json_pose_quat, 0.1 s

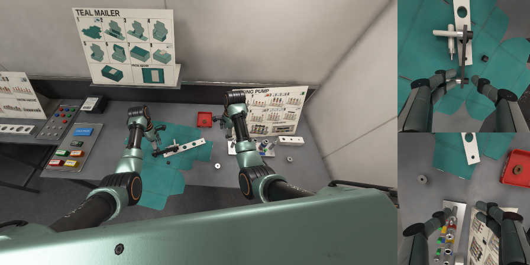R 533 -206 147, 1 0 -100, 100 4 1, 45, tips 0 -31 145, 12 30 146, -12 30 147. L 522 163 87, -17 -12 -98, -98 -12 18, 27, tips 0 23 146, 12 -21 146, -12 -21 147. Base. Head -7 57. Camera 120 -12 807, 54 -7 -84, -13 -99 0
{"right": {"position": [0.533, -0.206, 0.147], "rotation": [0.001, 0.694, 0.720, 0.003], "gripper": 0.045, "thumb": [0.000, -0.031, 0.145], "index": [0.012, 0.030, 0.146], "middle": [-0.012, 0.030, 0.147]}, "left": {"position": [0.522, 0.163, 0.087], "rotation": [0.101, 0.747, -0.656, -0.025], "gripper": 0.027, "thumb": [0.000, 0.023, 0.146], "index": [0.012, -0.021, 0.146], "middle": [-0.012, -0.021, 0.147]}, "base": [0.000, 0.000, 0.000], "head": [-0.126, 0.996]}

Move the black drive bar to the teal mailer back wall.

{"right": {"position": [0.536, -0.204, 0.145], "rotation": [0.001, 0.694, 0.720, 0.001], "index": [0.012, 0.031, 0.146], "middle": [-0.012, 0.031, 0.146]}, "left": {"position": [0.526, 0.165, 0.085], "rotation": [0.103, 0.747, -0.656, -0.025], "index": [0.012, -0.021, 0.147]}}
